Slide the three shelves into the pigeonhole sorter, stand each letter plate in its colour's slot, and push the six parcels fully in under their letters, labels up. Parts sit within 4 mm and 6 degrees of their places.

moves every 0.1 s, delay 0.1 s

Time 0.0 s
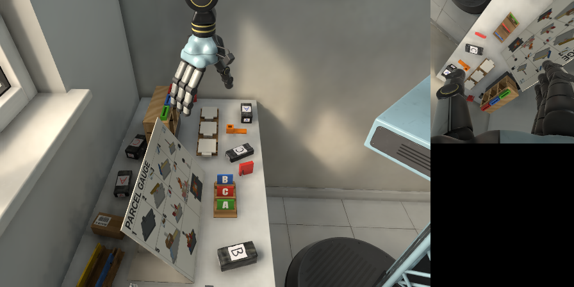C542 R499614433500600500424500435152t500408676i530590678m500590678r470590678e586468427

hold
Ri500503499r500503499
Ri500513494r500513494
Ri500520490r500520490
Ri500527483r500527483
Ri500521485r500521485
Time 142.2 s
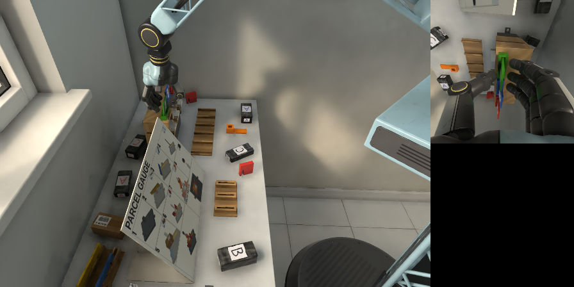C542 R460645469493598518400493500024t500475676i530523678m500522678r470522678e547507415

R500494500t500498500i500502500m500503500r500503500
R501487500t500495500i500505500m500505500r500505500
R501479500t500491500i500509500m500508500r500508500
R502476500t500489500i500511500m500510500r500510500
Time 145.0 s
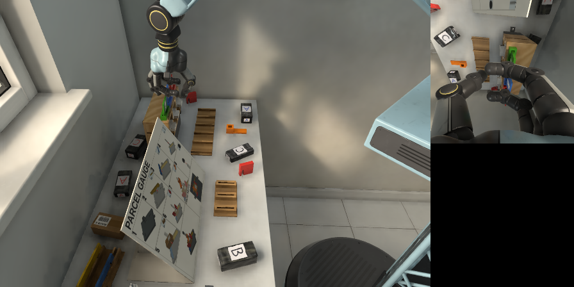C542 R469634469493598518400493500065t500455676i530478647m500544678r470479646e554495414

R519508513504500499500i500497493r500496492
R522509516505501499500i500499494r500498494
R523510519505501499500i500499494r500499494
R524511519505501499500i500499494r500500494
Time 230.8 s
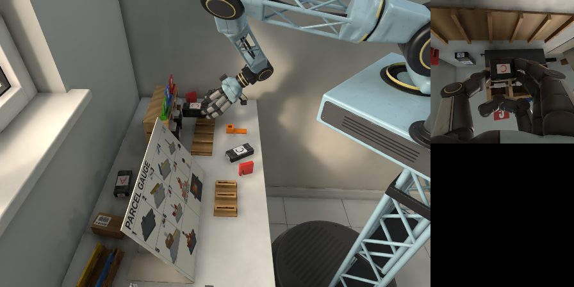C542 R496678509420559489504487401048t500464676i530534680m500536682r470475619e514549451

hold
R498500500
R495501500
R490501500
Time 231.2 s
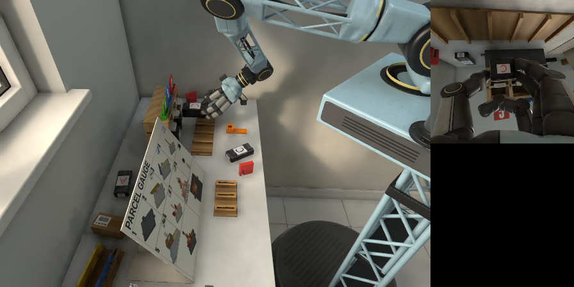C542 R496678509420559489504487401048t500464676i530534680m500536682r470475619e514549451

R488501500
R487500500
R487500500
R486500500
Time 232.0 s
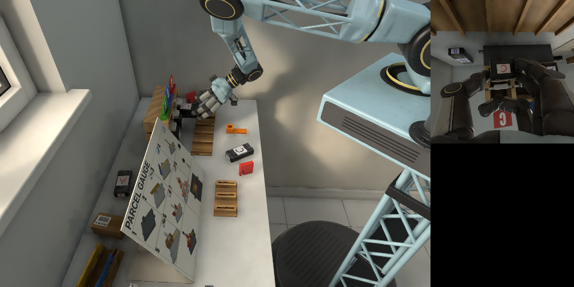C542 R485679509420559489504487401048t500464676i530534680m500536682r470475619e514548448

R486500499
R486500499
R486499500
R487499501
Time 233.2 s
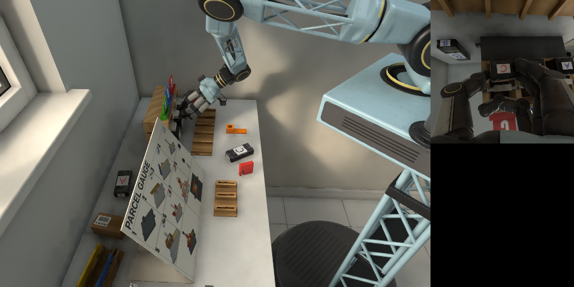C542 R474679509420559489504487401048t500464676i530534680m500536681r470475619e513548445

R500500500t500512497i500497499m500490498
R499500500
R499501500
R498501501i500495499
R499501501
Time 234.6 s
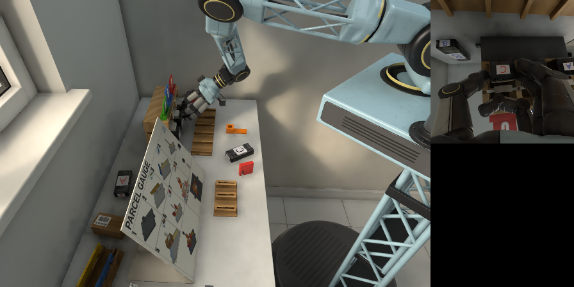C542 R473679510420559489504487401054t500460676i530539680m500537682r470475619e513549446

Rt500501500
hold
R500500500m500500499
hold
Rm500501500
hold
Rm500499501
Rm500499500
R501500500m500499500
R504499500m500501499
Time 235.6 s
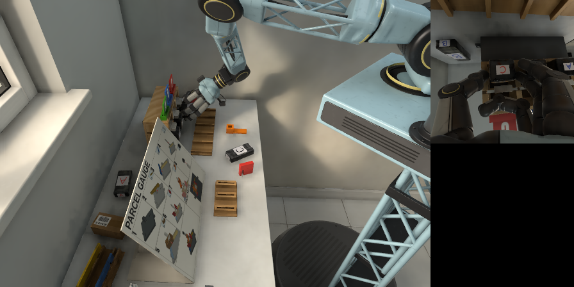C542 R473679510420559489504487401054t500460676i530540680m500537681r470475619e513549446

R508499499
R511499499
R514499499
R515500499
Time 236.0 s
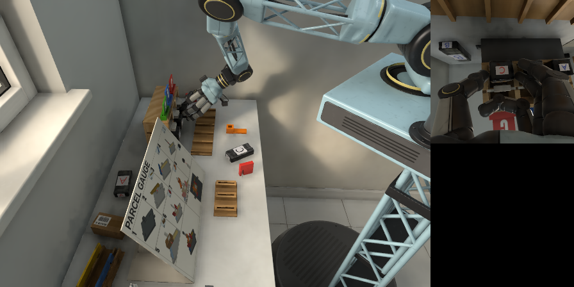C542 R476679509420559489504487401055t500460676i530540680m500538681r470475619e513549446

R514500499
R513501500t500499500i500500499m500502499
R511502500502501497500t500498500m500502498
R507503500504502493500m500502498
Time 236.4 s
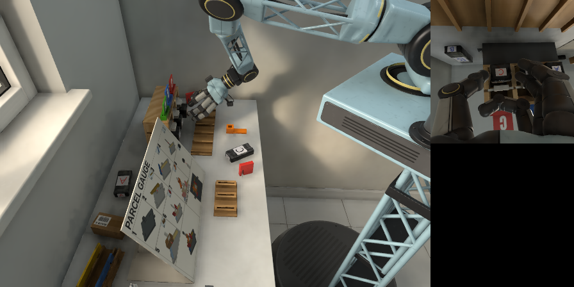C542 R482679509420559489504487401056t500460676i530540679m500538680r470475619e513549447

R503502499506503490500
R502502499507505489500e494493466
R502502500507505490500t500499500
R501502499506504492500
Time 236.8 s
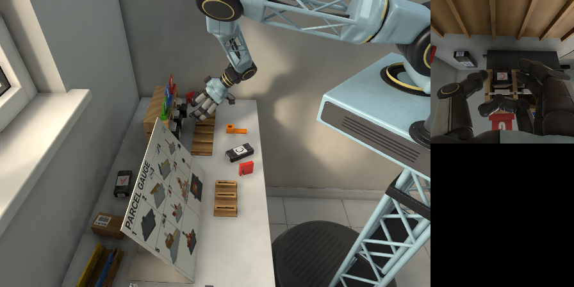C542 R484681509428569498498495400058t500458676i530540679m500540678r470475619e512546439

R501502500504502495500
R501501501502501497500
hold
hold
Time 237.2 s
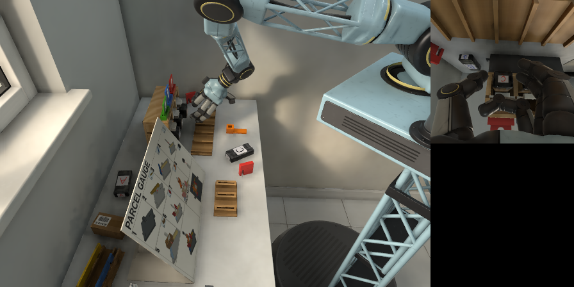C542 R484681509433574503495500400059t500458675i530540679m500540678r470475619e511545432

hold
Rt500517501i500519500m500490501
hold
Rt500517501i500519500m500489501
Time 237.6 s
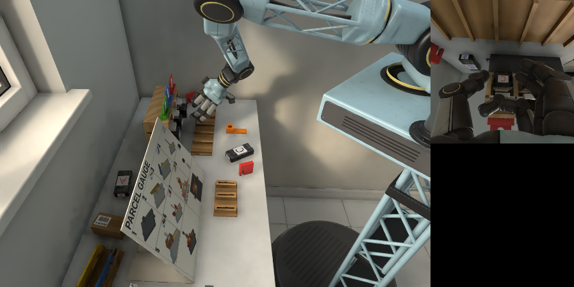C542 R484681509433574503495500400047t500465676i530549679m500535679r470475619e511545431

Rt500515499i500519498m500488499
Ri500516498m500487498
Ri500513499m500489499
Rt500503500i500508500
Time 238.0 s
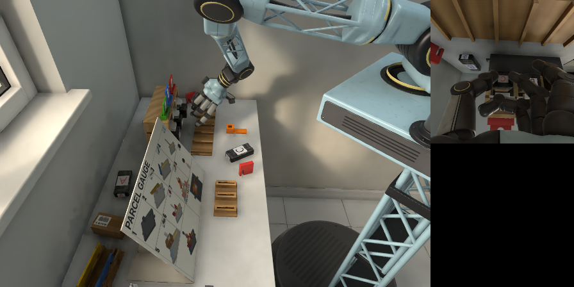C542 R484681509433574503495500400017t500481676i530572678m500521678r470475619e511545431

Ri500507500
Ri500507500
Ri500507500
Ri500507499
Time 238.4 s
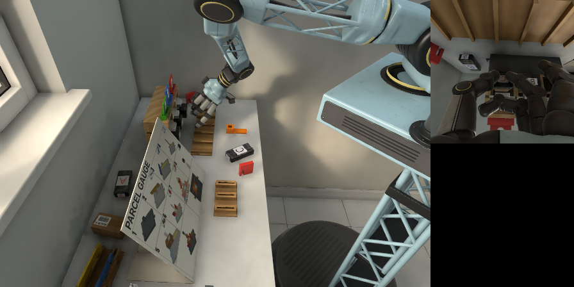C542 R484681509433574503495500400010t500483676i530582678m500516678r470475619e511545431

Ri500507499
Ri500507499
R499500500i500507499
R498500500i500507498
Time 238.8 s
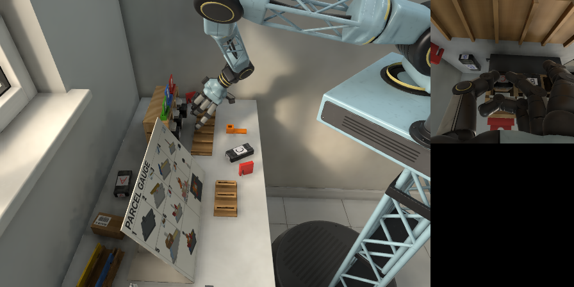C542 R484681509433574503495500400010t500483676i530591676m500516678r470475619e511545431

R496500500i500507498
R495500499i500507497
R493500499i500507497
R493500499
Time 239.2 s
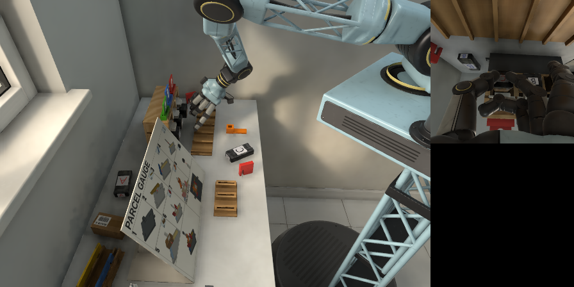C542 R482682509433574503495500400010t500483676i530600674m500516678r470475619e511545431

R493500500
R493500500
R493500501
R493500501t500501500
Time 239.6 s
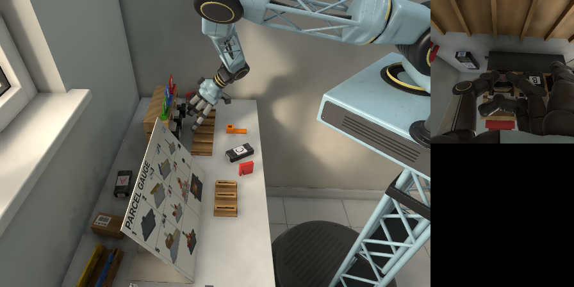C542 R479682509433574503495500400010t500483676i530603672m500516678r470475619e511545431

R494500501
R495499500
Rt500499500
R495499500m500501499
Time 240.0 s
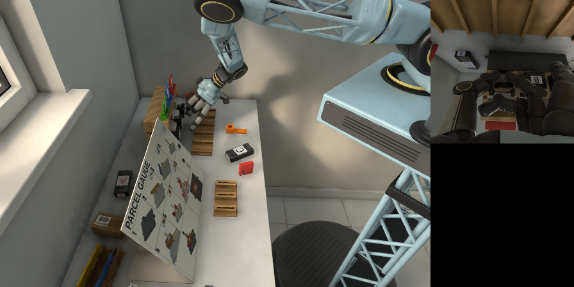C542 R478682509433574503495500400009t500485676i530603672m500516678r470475619e511545430

Rt500497501
Rt500495501
Rt500494502
Rt500494503m500500501
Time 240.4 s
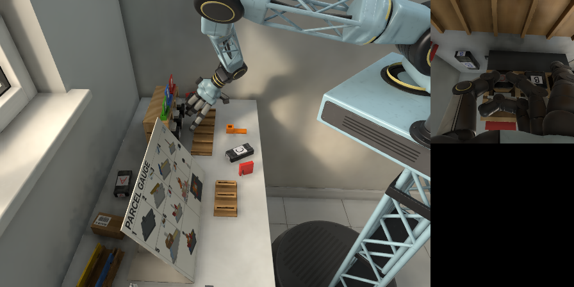C542 R478682509433574504495500400010t500483675i530603672m500517677r470475619e511544430

hold
Rm500500502
R497499500t500498502m500501502
R500499500t500499501m500502502
R505498500t500501500m500504502
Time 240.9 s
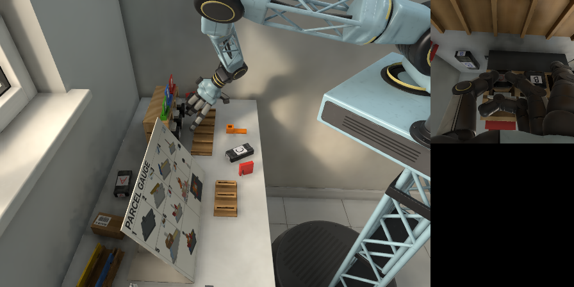C542 R479682509433574504495500400010t500481677i530603672m500515678r470475619e511544430

R511497500500499499500t500503498m500505501
R515494499500499497500t500502499m500500499
R515492499499498495500t500501499m500498498
R514492498499498494500
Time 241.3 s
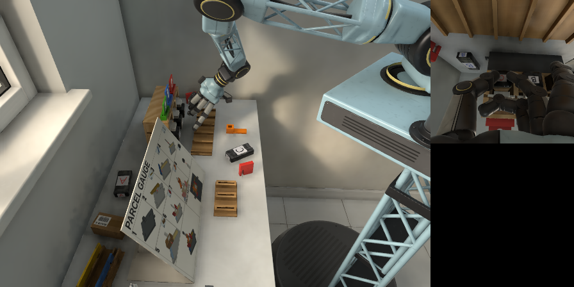C542 R482680509434575503496500400012t500483676i530603672m500519680r470475619e511543430

R514492499500498493500
R511493498500499494500
R508494498500499496500
hold
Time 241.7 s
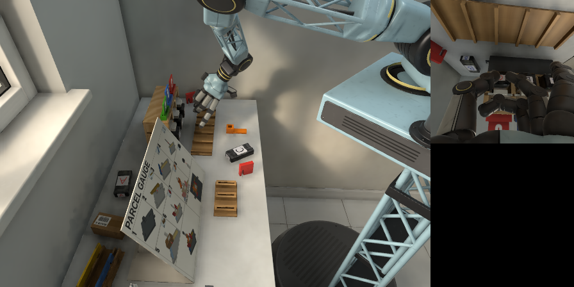C542 R488677508441580501498500400010t500483676i530603672m500516678r470475619e512538429

hold
R501500500
hold
hold
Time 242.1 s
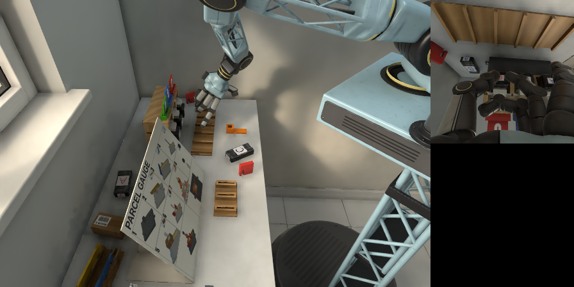C542 R489677508442581501499500400010t500483676i530603672m500516678r470475619e512537428

hold
Rt500488500i500492504m500510500
Rt500482500i500493503
Rt500482500i500491503m500511500
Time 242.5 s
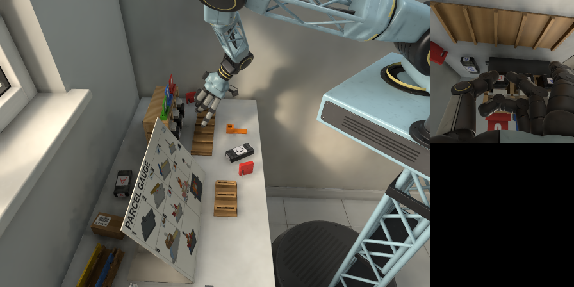C542 R489677508442581501499500400020t500478676i530600674m500521678r470475619e512537428

Rt500481499i500493502m500512500
Rt500486499i500492502m500513500
Rt500491500i500492502m500513500
Ri500492502m500511500
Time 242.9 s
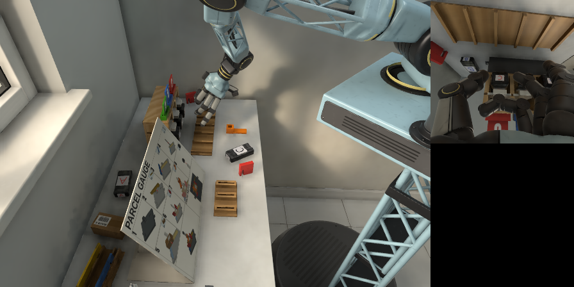C542 R489677508442581501499500400055t500458676i530589677m500536678r470475619e512537428

Ri500492501
Ri500493501
Ri500493500
Ri500493500
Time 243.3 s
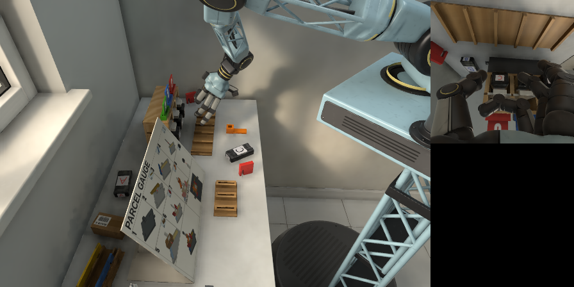C542 R489677508442581501499500400065t500456676i530580679m500544678r470475619e512537428

Ri500493500
Ri500493500
R502500497500499499500i500493500
R506501493500497497500e499503493
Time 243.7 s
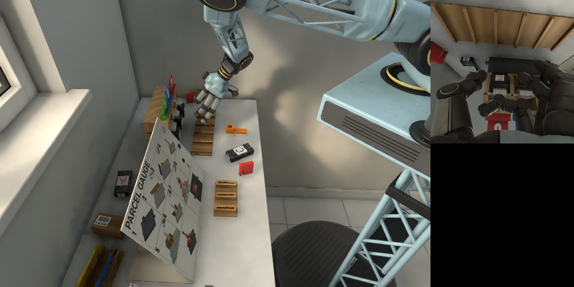C542 R489677508442581501499500400065t500456676i530571679m500544678r470475619e512537428

R513502488500495496500
R521504483500493494500
R526504481500492493500
R528505480499491492500
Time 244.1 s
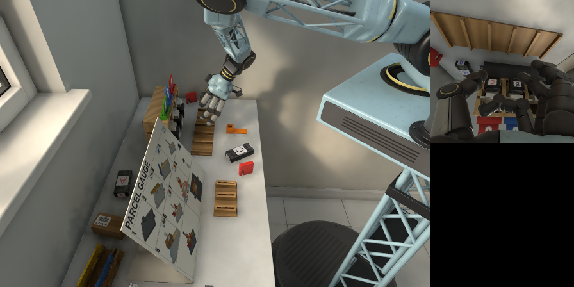C542 R495678503448585497506500400065t500456676i530567679m500544678r470475619e512538425

R526505480499490492500
R526505480499490491500e498504485
R526506480500490491500e498505484
R526506480500491492500e498505484
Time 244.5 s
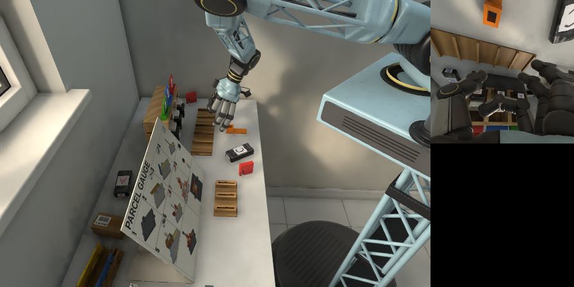C542 R506680494458590490519498402065t500456676i530567679m500544678r470475619e512538421

R526507481500491492500
R527507480499491492500
R528508480500491492500
R529509481501491492500
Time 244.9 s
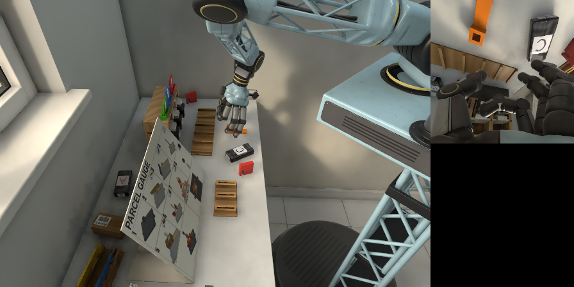C542 R517683486470594485531495405065t500456676i530567679m500544678r470475619e511540415

R529511481502492493500e498512480
R528512481502492493500e498514479
R528513481502492494500e499517481
R528514482501492494500e499517483
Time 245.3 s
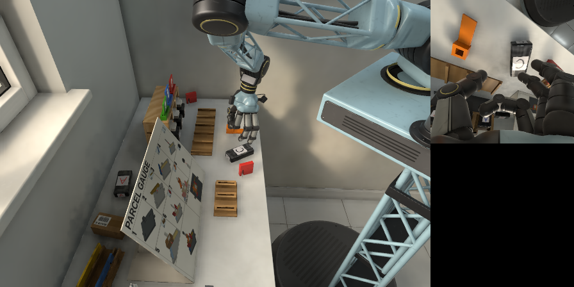C542 R529687478480597485542495409065t500456676i530567679m500544678r470475619e510544408

R526513484501493494500
R518508486501494495500
R511505490501496497500
hold
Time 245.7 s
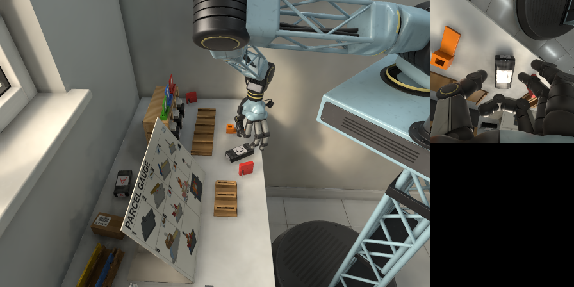C542 R538692472488598485549493413065t500456676i530567679m500544678r470475619e510549401

R501500499
R500499501500500499500
hold
R500500500
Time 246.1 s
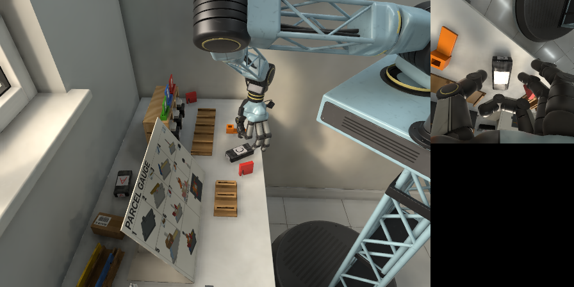C542 R539692472490598486550493414065t500456676i530567679m500544678r470475619e510550400

hold
hold
R500502500
R500505499
R499509499
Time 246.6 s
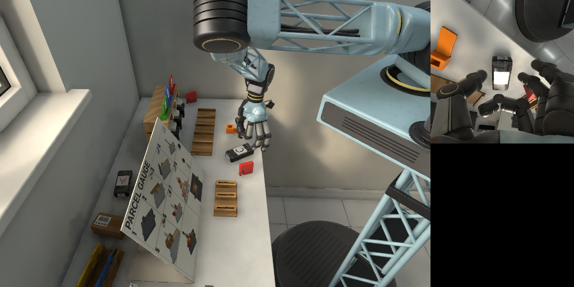C542 R539692471490598486550493414065t500456676i530567679m500544678r470475619e510550400

R499511499
R499512499
R499512498
R498512498e499512498
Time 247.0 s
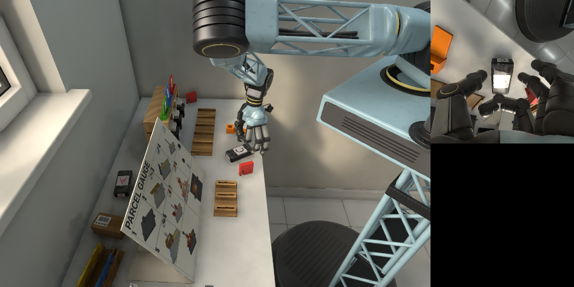C542 R538697471490598486550493414065t500456676i530567679m500544678r470475619e510553400

R498511498
R498509499
R499506499
R500503500
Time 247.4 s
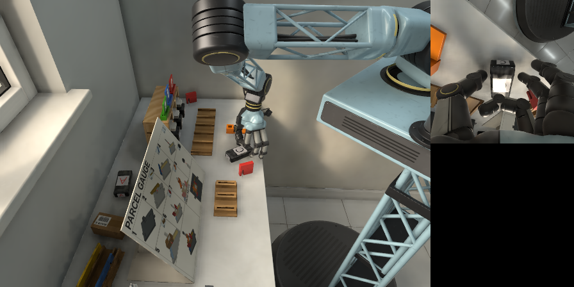C542 R537701470490598486550493414065t500456676i530567679m500544678r470475619e509557400

hold
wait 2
Rt500510500m500489501
hold
Rt500508500m500489501
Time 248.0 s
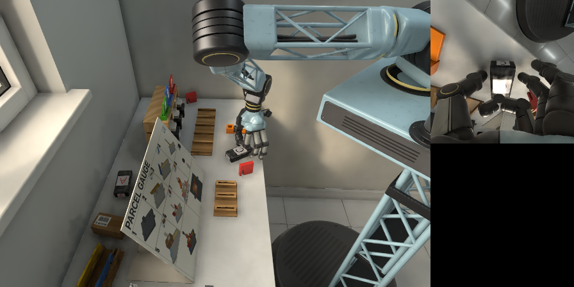C542 R537702470490598486550493414062t500457676i530567679m500542678r470475619e509558400

Rt500505500m500488500
Rt500506499m500487499
Rt500509499m500487499
Rt500512497
Rt500515496
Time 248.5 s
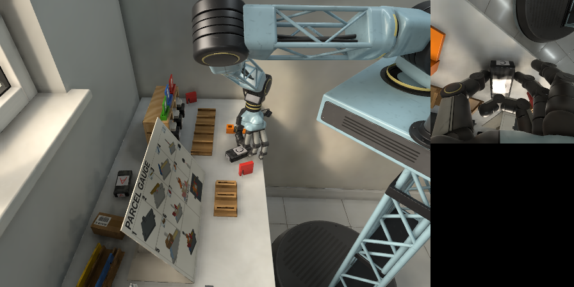C542 R537701470490598486550493414049t500462677i530567679m500535680r470475619e509557400

Rt500516496
Rt500517496
hold
hold
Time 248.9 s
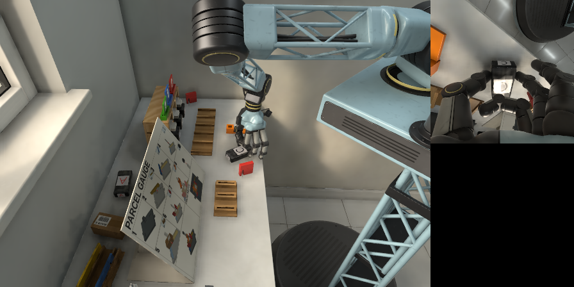C542 R537701470490598486550493414048t500466676i530567679m500537681r470475619e509557400

hold
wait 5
R500499499
R500496499
R499491500
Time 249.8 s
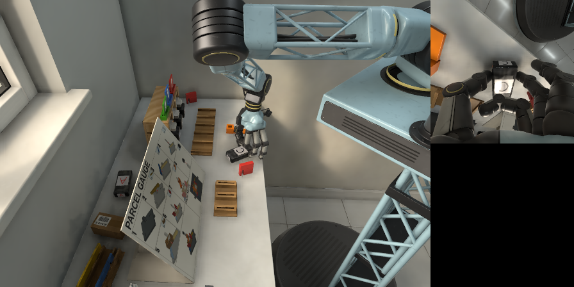C542 R537701470490598486550493414048t500468676i530567679m500539682r470475619e509557400

R498487501
R497485503
R497484503
R498487503
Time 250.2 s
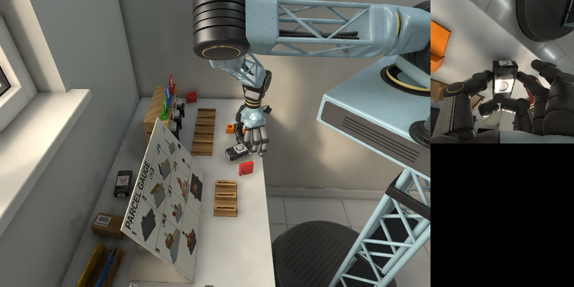C542 R536697470490598486550493414048t500468676i530567679m500540682r470475619e510553399

R499491501e501495497
hold
R499498500
hold
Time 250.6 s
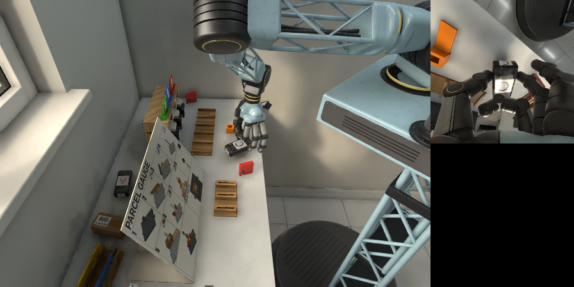C542 R536693471490598486550493414048t500468676i530567679m500540682r470475619e510550399

hold
hold
R497495504500502501500
R494489508500504501500
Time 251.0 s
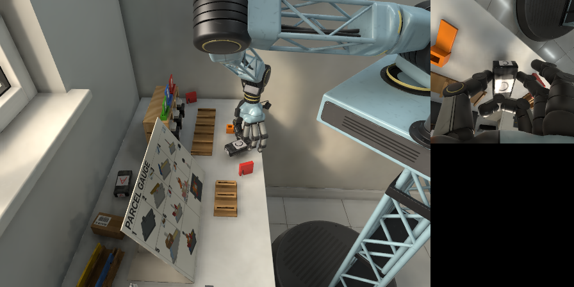C542 R536693471490598486550493414048t500468676i530567679m500540682r470475619e510550399

R489483512499506500500
R486480515499507500500
R484477518499509500500
R485476520499509500500e503482510
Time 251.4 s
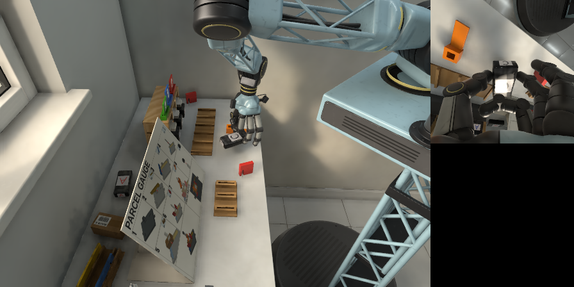C542 R531686476488598486542493410048t500468676i530567679m500540682r470475619e511544402

R484476520499509501500e503484509
R483478518499509501500
R482479518499509500500
R482480519500508500500
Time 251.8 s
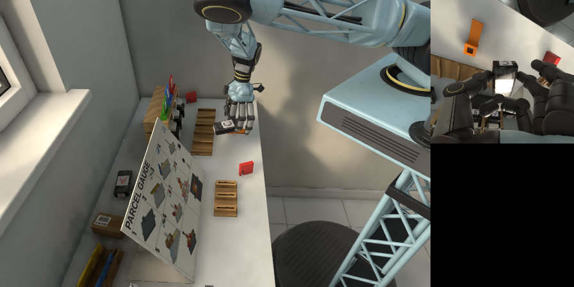C542 R524677484485598486530491405048t500468676i530567679m500540682r470475619e512537406

R480483521500508501500
R479486521500508501500e501495510
R479488523500508501500e500498511
R478488524500508501500e500498512
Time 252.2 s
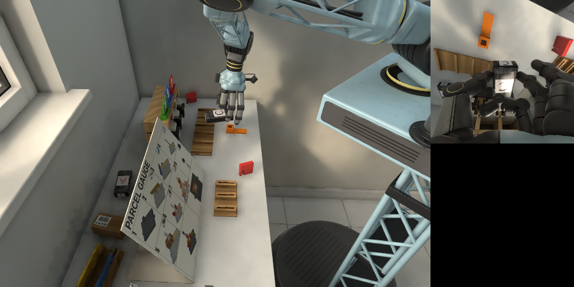C542 R516670492484598488519491402048t500468676i530567679m500540682r470475619e513532409

R477487524500508501500e501496513
R477487524499508501500e500499512
R476487523500508501500e500500510
R475488522500508501500
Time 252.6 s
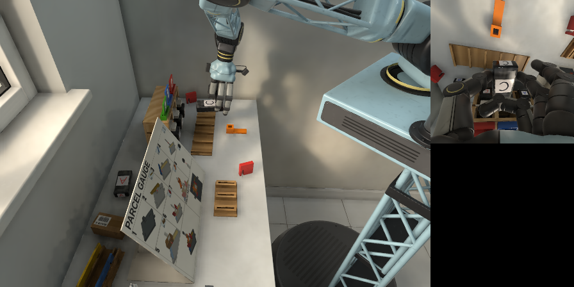C542 R506665502482598489508490401048t500468676i530567679m500540682r470475619e513531414

R472492517499507500500
R471496513498505500500
R475500510498503500500
R483501508499502500500
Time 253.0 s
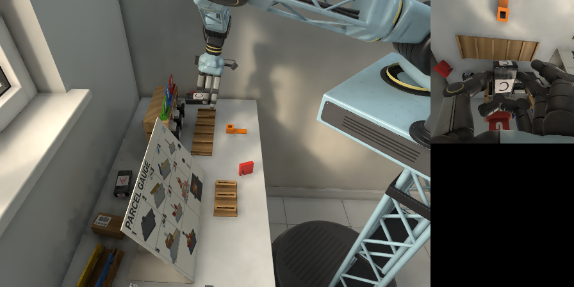C542 R495662509481598489499488401048t500468676i530567679m500540682r470475619e513532418

R492500504
R497499502
hold
hold
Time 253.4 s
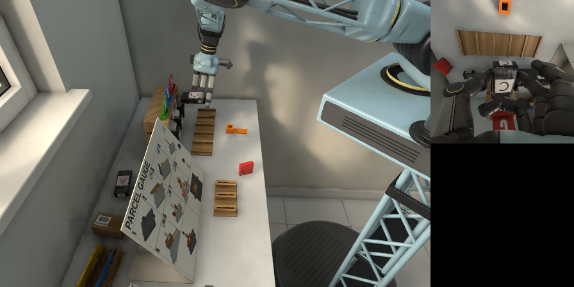C542 R492663510481598488498488401048t500468676i530567679m500540682r470475619e512534421

hold
R498500499
R495500498
R491500498
R489500499
